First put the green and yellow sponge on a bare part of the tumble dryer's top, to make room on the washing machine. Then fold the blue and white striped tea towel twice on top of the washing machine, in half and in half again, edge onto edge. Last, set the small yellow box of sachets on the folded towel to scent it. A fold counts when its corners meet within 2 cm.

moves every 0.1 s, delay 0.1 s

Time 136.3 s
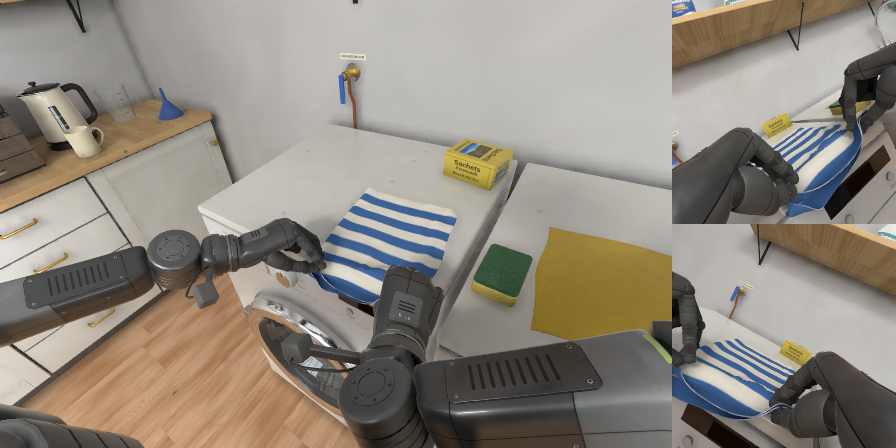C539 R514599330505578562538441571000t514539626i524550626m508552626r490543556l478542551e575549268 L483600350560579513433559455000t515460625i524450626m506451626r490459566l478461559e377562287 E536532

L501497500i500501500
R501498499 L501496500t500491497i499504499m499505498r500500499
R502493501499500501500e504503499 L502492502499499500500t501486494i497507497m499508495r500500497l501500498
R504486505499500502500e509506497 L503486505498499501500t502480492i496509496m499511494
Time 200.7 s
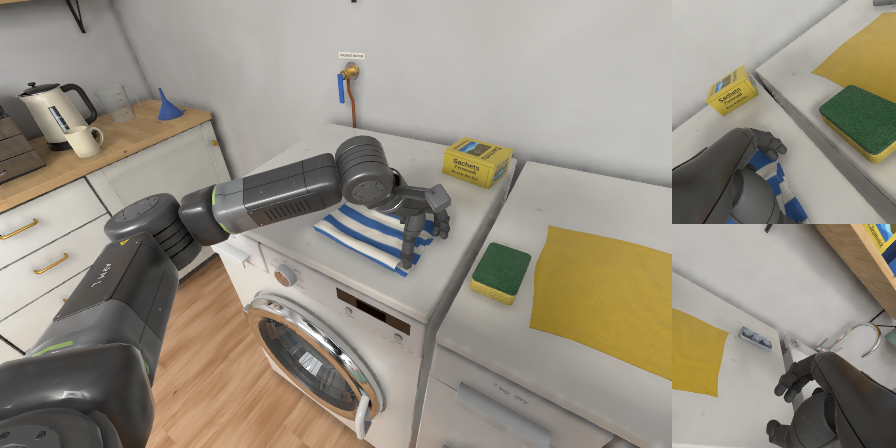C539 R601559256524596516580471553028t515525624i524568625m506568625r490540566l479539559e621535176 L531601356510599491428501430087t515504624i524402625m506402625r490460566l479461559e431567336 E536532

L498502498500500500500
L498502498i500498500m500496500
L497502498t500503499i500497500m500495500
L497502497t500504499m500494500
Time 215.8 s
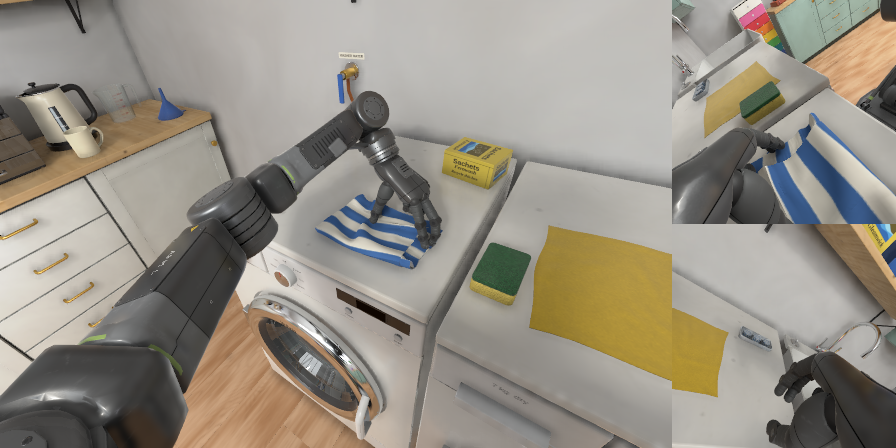C539 R601559256524596516580471553028t515525624i524568625m506568625r490540566l479539559e621535176 L522602370491599489425501566096t515513623i524394624m506389625r490460566l479461560e458565340 E536532

Lm499505501
Lm499505501
Lm500505501
Lm500505501
Lm500505501
hold
Lt500498500m500504501
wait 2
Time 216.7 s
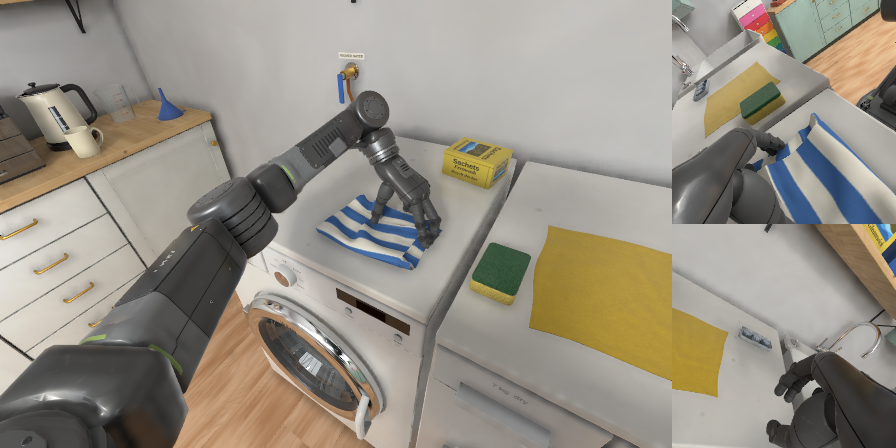C539 R601559256524596516580471553028t515525624i524568625m506568625r490540566l479539559e621535176 L522601370491599489425501566096t515511623i524394624m506394625r490460566l479461560e458565340 E536532

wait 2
Lt501500500
Lt500500499
Lt500499500
Lt500497500
Lt501496501
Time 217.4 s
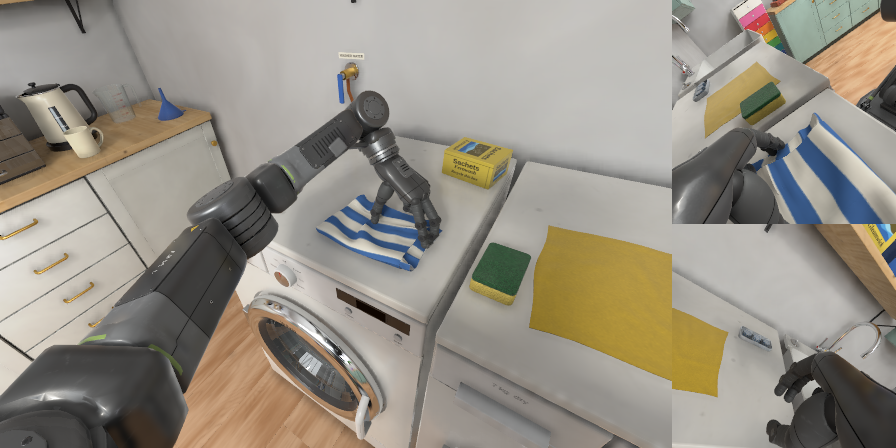C539 R601559256524596516580471553028t515525624i524568625m506568625r490540566l479539559e621535176 L522601370492599489425501566096t515511622i524394624m506394625r490460566l479461560e458565340 E536532

hold
Lt500498501
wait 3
Lt500499500
hold
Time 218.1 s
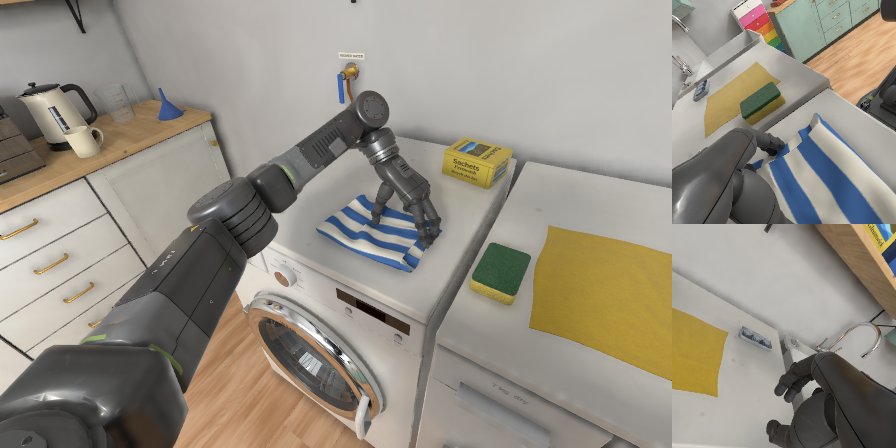C539 R601559256524596516580471553028t515525624i524568625m506568625r490540566l479539559e621535176 L522601370492599489425501566096t516508623i524394624m506394625r490460566l479461560e458565340 E536532

hold
Lm500502501
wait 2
L499498499
L500495499
L500492499t500501500
L500491498t499503500m500499500
L499491499500498499500t499504500m500498499
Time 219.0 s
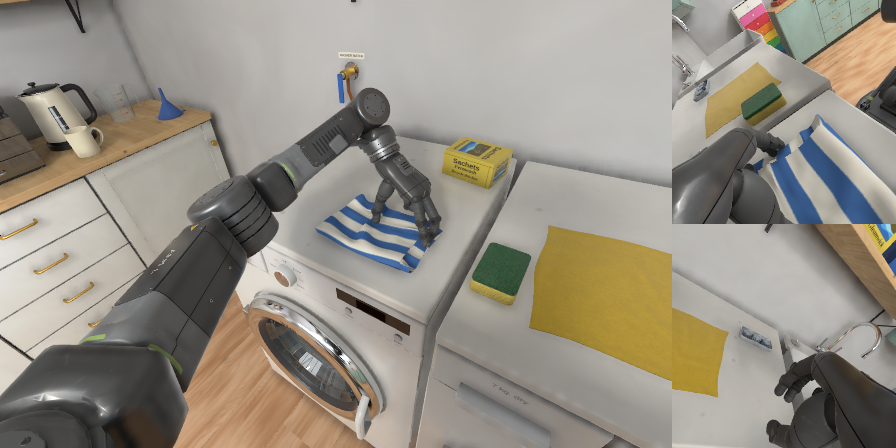C539 R601559256524596516580471553028t515525624i524568625m506568625r490540566l479539559e621535176 L522600370491599489425500566096t516508623i524394624m506396626r490460566l479461560e459564339 E536532

L498491500500496499500
L496490501499492498500
L495488502498489498500
L494487503498487497500e482497501
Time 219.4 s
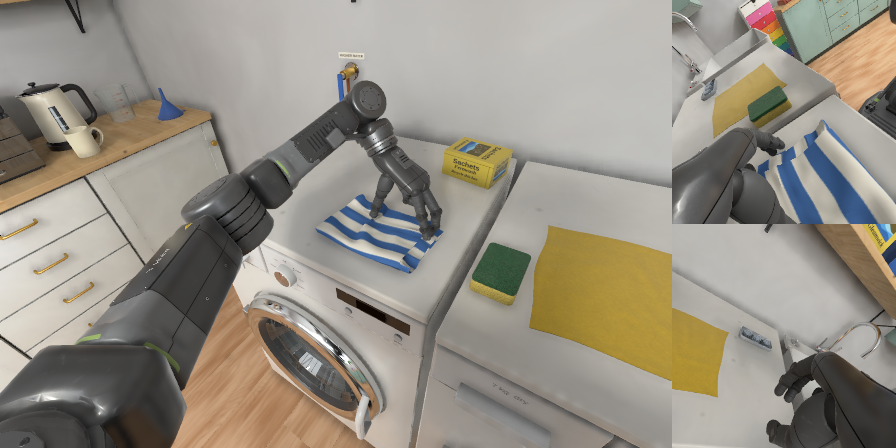C539 R601559256524596516580471553028t515525624i524568625m506568625r490540566l479539559e621535176 L522596370493599488421502561096t515512623i524394624m506394625r490460566l479461560e456563340 E536532

L495487503498488497500
L495489502499490498500
L497492501499493499500
hold
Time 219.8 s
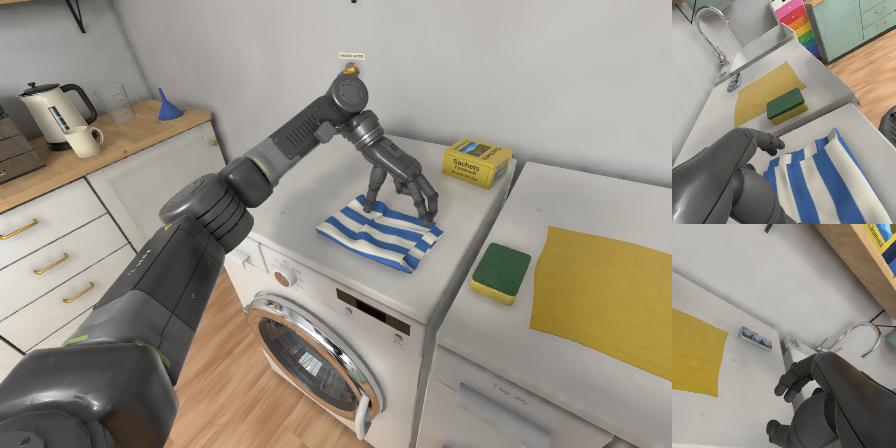C539 R601559256524596516579471553028t515525624i524568625m506568625r490540566l479539559e621535176 L520592371499599485412506547096t515512623i524394624m506394625r490460566l479461560e449563340 E536532

L499498500500499499500
L499499499
hold
hold
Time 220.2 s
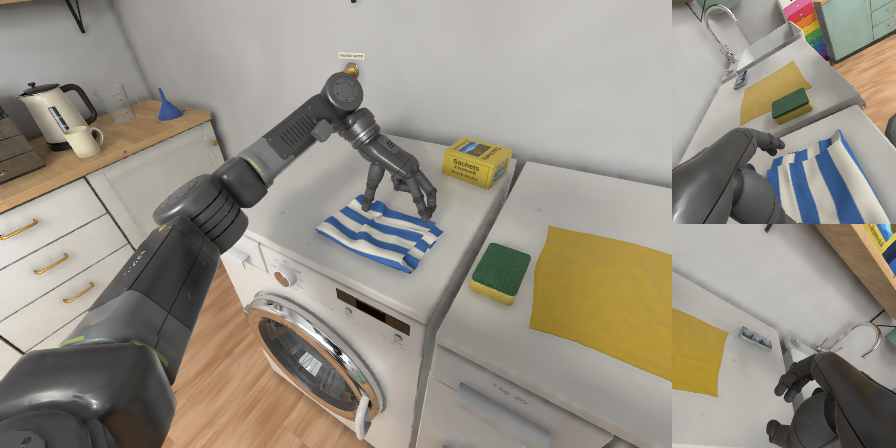C539 R601559256524596516580471553028t515525624i524568625m506568625r490540566l479539559e621535176 L520591372500599485410507544096t515512623i524394624m506394625r490460566l479461560e447563340 E536532

L496502502502502501500t500498501i500506501m500503500
L493506506504504501500t500496501i500508501m500505500
L491508508505505501500t500496501m500505500
L490508507505504501500t500496501i500501500m500501500
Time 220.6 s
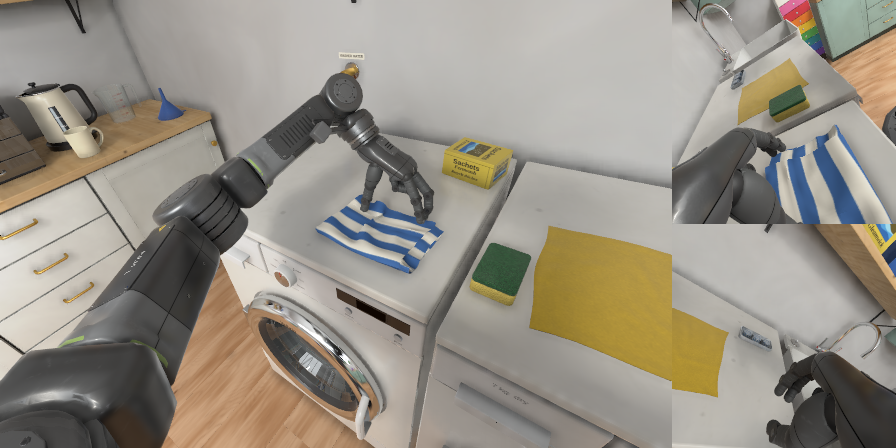C539 R601559256524596516580471553028t515525624i524568625m506568625r490540566l479539559e621535176 L519592373499599487412505546096t515510624i524400625m506397625r490460566l479461560e448563340 E536532

L492507505504503501500t500493501i500503500m500502500r500500499
L494507503503503501500t500498500i500501500m500503500r499500500
L497508501t500498500i500502500r499500500
L499508500t500502499i500498500r500500501
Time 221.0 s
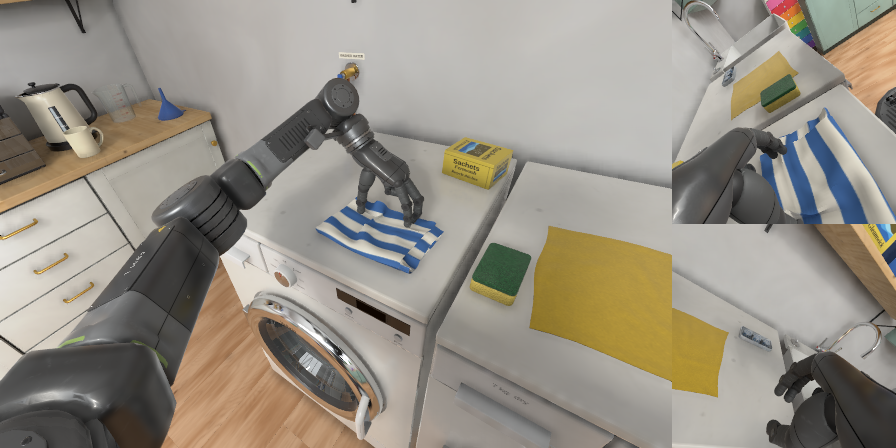C539 R601559256524596516579471553028t515525624i524568625m506568625r490540566l479539559e621535176 L515596376497600493414501551087t515503625i524403625m506400625r490460566l479461560e447563340 E536532

L500508500t500501500
L499507500
L499507499
L499507499
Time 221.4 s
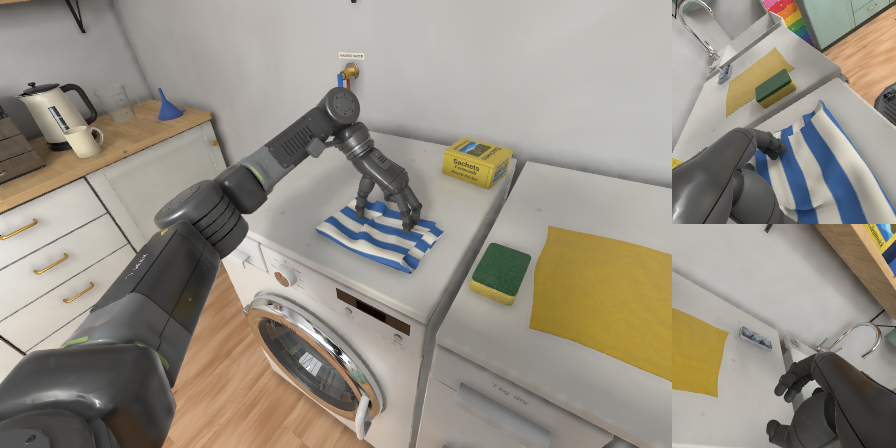C539 R601559256524596516580471553028t515525624i524568625m506568625r490540566l479539559e621535176 L515600376497600493414501552089t515505625i524401625m506401625r490460566l479461560e447565339 E536532

L500505499
Lt500501500i500499500m500498500
hold
L500502499t500503499i500497500m500496500
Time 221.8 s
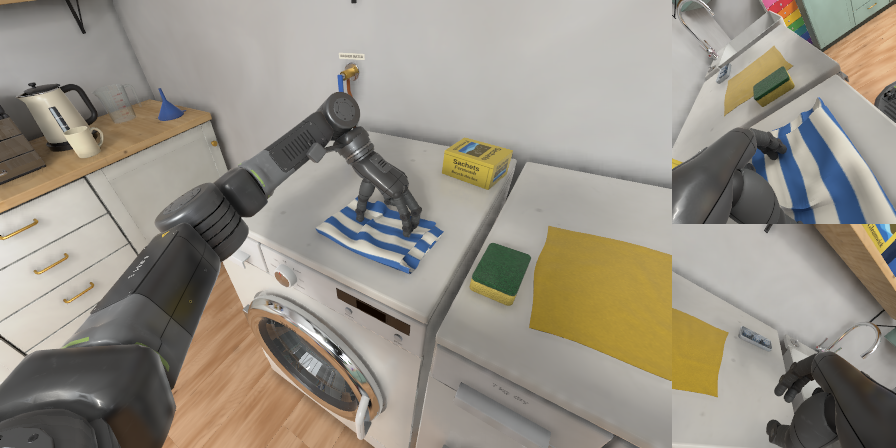C539 R601559256524596516580471553028t515525624i524568625m506568625r490540566l479539559e621535176 L515601376497600493414501552090t515506625i524401625m506401625r490460566l479461560e447566340 E536532

Lm500496500
L500502499t500504499i500498500m500495500
Lt500505499i500498500m500493501
L500502498
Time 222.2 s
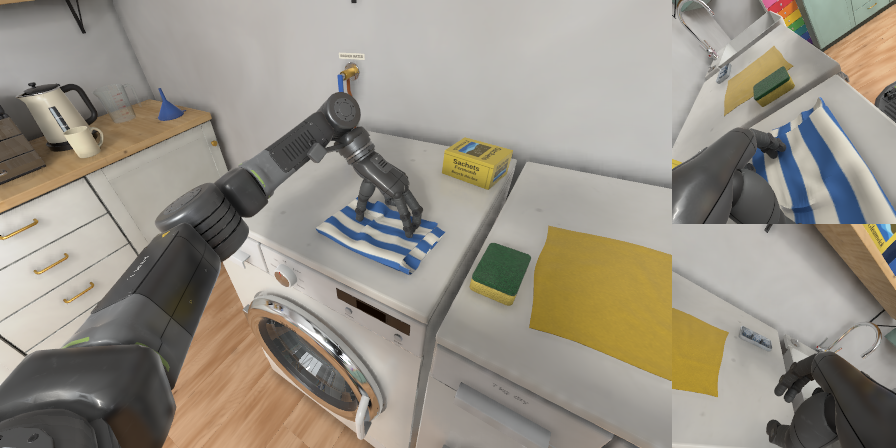C539 R601559256524596516580471553028t515525624i524568625m506568625r490540566l479539559e621535176 L516601376497600493414501552096t515509624i524397625m506398625r490460566l479461560e447566339 E536532

Lm500495500
L500502499t500501499
hold
hold
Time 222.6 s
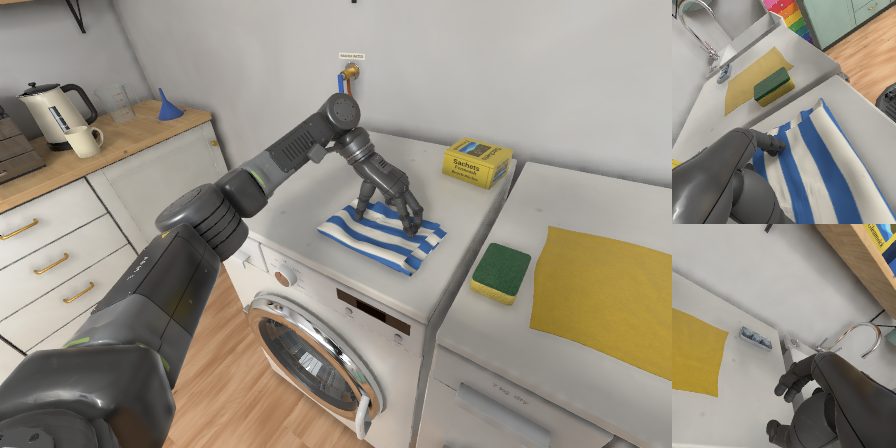C539 R601559256524596516580471553028t515525624i524568625m506568625r490540566l479539559e621535176 L516602376498600493414502551096t515512623i524396625m507395625r490460566l479461560e447566339 E536532

Lm499498500
L500500499t500499500
L500494499t500498500m499499500
L500488499t500497501
L500483499m500501500
